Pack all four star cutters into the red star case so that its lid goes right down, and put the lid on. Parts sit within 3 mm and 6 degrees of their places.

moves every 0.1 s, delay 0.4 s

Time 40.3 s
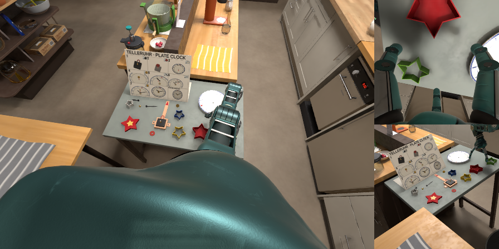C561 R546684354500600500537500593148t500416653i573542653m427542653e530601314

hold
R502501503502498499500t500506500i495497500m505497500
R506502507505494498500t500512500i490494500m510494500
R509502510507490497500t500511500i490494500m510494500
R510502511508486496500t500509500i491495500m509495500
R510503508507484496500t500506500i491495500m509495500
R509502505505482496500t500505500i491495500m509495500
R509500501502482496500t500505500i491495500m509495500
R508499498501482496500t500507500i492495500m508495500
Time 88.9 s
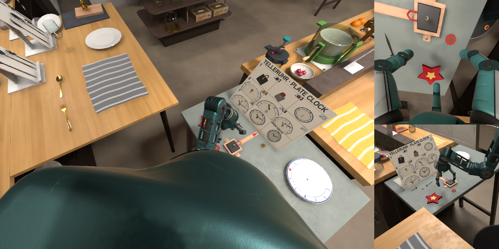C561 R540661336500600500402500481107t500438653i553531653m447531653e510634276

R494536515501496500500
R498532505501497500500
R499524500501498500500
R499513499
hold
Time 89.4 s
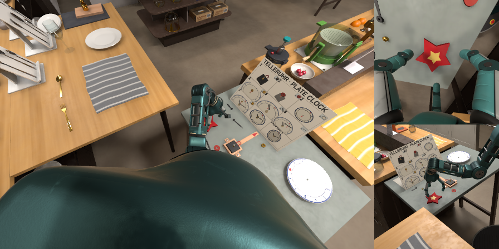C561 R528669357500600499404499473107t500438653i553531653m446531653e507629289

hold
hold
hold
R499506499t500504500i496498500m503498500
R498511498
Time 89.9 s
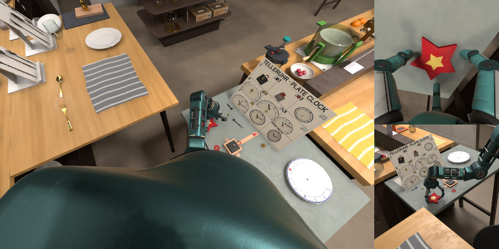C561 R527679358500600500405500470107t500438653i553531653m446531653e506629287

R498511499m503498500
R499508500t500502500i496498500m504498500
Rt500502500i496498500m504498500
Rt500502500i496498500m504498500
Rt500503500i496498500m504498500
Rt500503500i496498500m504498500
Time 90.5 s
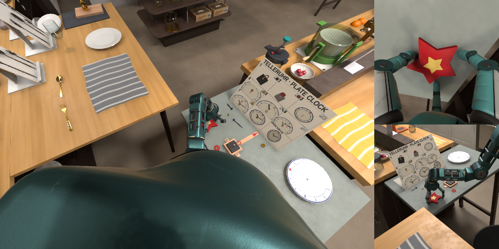C561 R527683358500600500405500470099t500442653i550529653m449529653e506630286

Rt500504500i496498500m504498500
Rt500504500i496498500m504498500
Rt500505500i496498500m504498500
Rt500505500i496498500m504498500
R500496501t500505500i496497500m504497500
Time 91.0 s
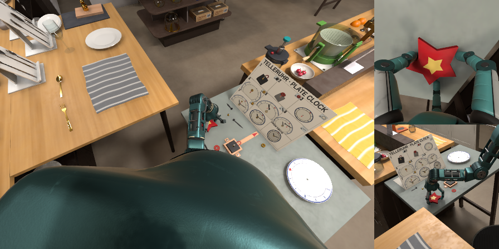C561 R527683358500600500405500470090t500445653i546526653m454527653e506630286

R500491501t500499500i499500500m504497500
R500482501t500503499i496498499m504498499
R500478500m503498499
R500482500t500505499m502499499
R500490500t500504500
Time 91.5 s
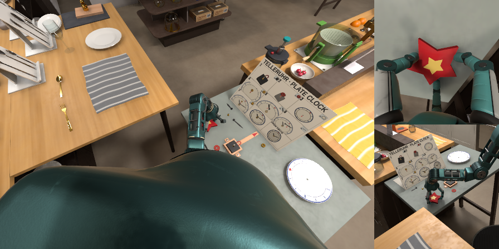C561 R527682358500600500405500470080t500451653i541524653m458524653e506630287

R500496501
hold
hold
hold
R502486497500501500500
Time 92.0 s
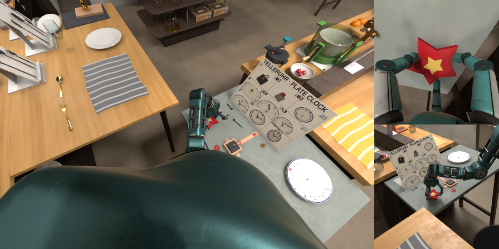C561 R527675358500600500405500470079t500450652i540523652m459524652e506629288

R505473493500503500500
R511465483500504500500
R517466472500504500500i499498500m502498500
R523477463500505500500i499498500m502498500
R526490458499505500500i499498500m501498500
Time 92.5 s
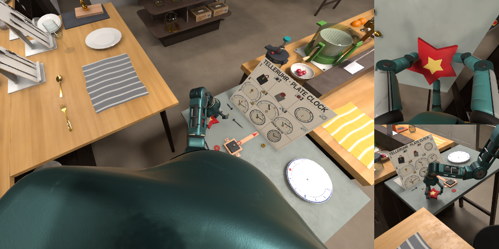C561 R527671357500600500404500471079t500450652i540523652m459524652e506629288

R528498455499505500500i499498500m501498500
R529499455499505500500i499498500m501497500
R529500454499505500500i499498500m501497500
R529501454500505500500i499497500m501497500
R528502453500505500500i499497500m501497500
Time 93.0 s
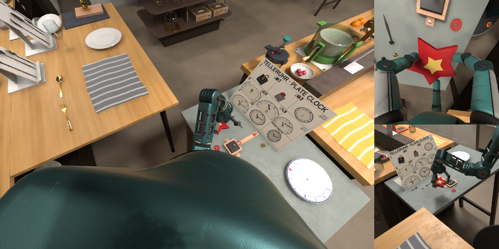C561 R538659341500600501402500479079t500450652i540523652m459524652e509632281

R528501454499505500500i499497500m501497500
R528500454499505499500i499497500m501497500
R528498454500505499500i499497500m501497500
R528498453499505500500i499497500m501497500
R528498453499505500500i499497500m501497500
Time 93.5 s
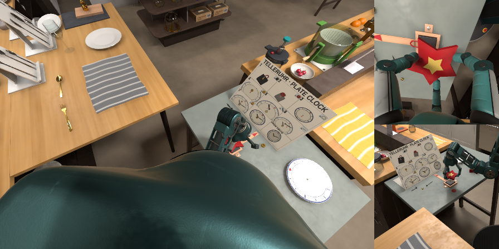C561 R553660317499600501401499488079t500450652i540523652m459524652e511637265

R527499453499505499500i499497500m501497500
R525500452500505499500i499497500m501497500
R526500452500505499500i499497500m501497500
R526501452499505500500i499497500m501497500
R528506453499505500500i499497500m501497500
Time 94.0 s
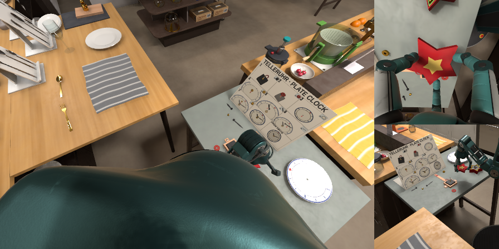C561 R566659295499600501400499496079t500450652i540523653m459524652e511638255

R527513457499505499500i499497500m501497500
R521524469499504499500i499497500m501497500
R512532482499504499500i499497500m501497500
R505531491i499497500m501497500
R501523496500502499500i499497500m501497500
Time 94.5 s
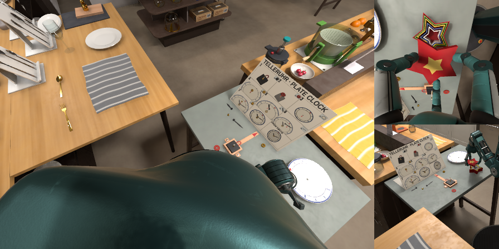C561 R582661268499600501400499505079t500450652i540523653m459524653e512639251

R500512499i499497499m501497499
R500505500i499497499m501497499
Ri499497500m501497500
Ri499498500m501497500
Ri499498500m501497500
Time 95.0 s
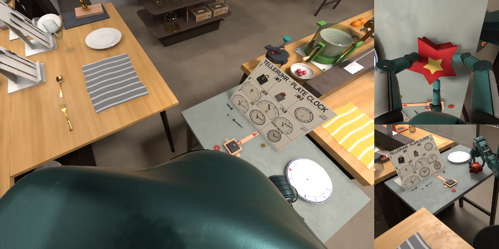C561 R586674260500600501401500511079t500450652i540523653m459524653e509639249

Ri499497500m501497500
Ri499497500m501497500
Ri499497500m501497500
Ri499497500m501497500
R501504501499501501500i499497500m501497500
R501507501498501501500i499497500m501497500
R501506501498500501500i499497500m501497500
Ri499497499m501497499
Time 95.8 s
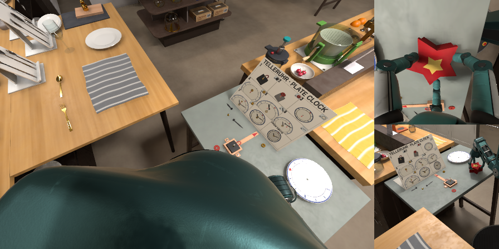C561 R586674261500600501401500511079t500450652i540523653m459524653e508639249

Ri499497499m501497499
R500500500i499498500m501497500
Ri499498500m501497500
Ri499498500m501497500
Ri499497500m501497500
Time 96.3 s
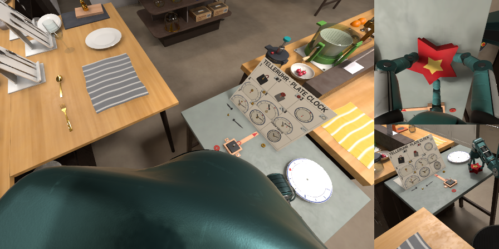C561 R587676261499600498401499511078t500450652i540523653m459524652e509639249

Ri499497500m501497500
Ri499497500m501497500
R499500500i499497500m501497500
R499500499i499497500m501497500
R499501498501500499500i499497500m501497500
R500502498502500498500i499497500m501497500
R500502499i499497500m501497500
Rt500504499i497498499m504498499
R500501501500500499500t500504500i496498499
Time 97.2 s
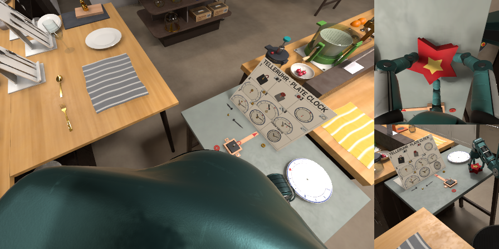C561 R587676261499600498401499511079t500450652i540523653m459524653e509639249

hold
R500501500m503498500
Rt500503500
Rt500504500i497498500m503498500
hold
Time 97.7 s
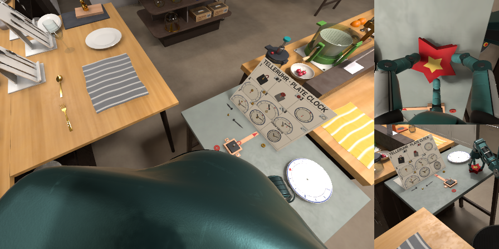C561 R587677260501600500401501511072t500454652i537522652m462522652e507639249

hold
R500502500
R500503501
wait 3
R500503500t500502500i499499500m501499500
R499502500t500491501i509505501m491505501
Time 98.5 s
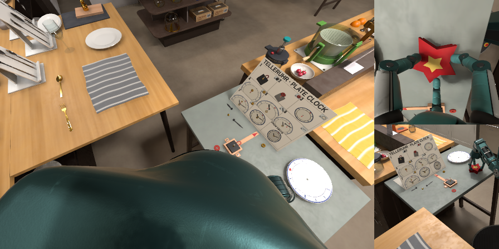C561 R587677260502600500401502511070t500455653i537521652m463521652e507639248

Rt500480501i519511501m481511501
R500501500t500477500i522513500m478513500
R501499500t500483498
R500496500t500493499
R499488501
R500477501
R501465500
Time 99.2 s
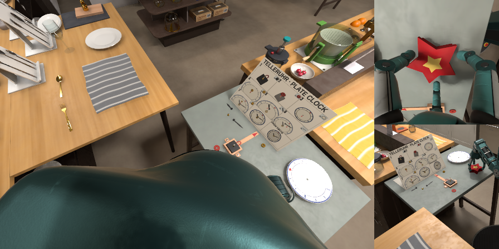C561 R586677260501600500401501511105t500438654i552530654m448530654e506639248

R501458499
R500461498
R500469499
R500483499
R500494500
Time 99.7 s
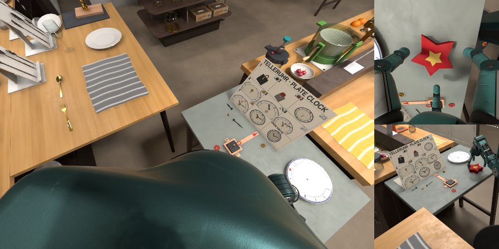C561 R587668261502600500401502511121t500431653i560534653m440534652e510639249

hold
hold
R500500500
hold
hold
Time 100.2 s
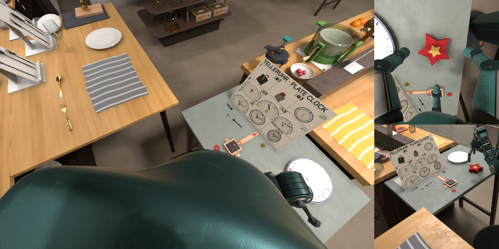C561 R586655260502600500401501511121t500431653i560534653m440535652e517638251

hold
hold
hold
hold
hold
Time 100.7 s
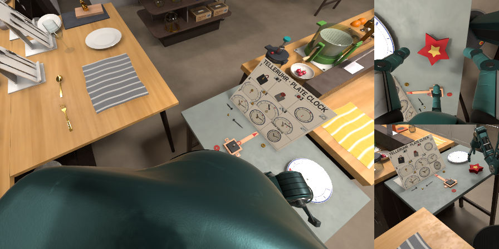C561 R586655260501600500401501511121t500431653i560534653m440535652e517638251

hold
hold
hold
hold
hold
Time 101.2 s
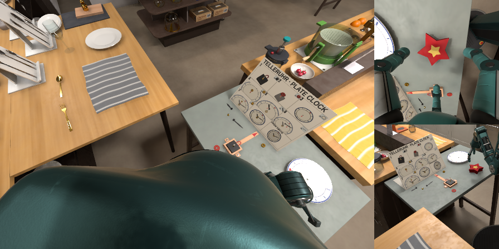C561 R586655260501600500401501511121t500431653i560534653m440535652e517638251

done
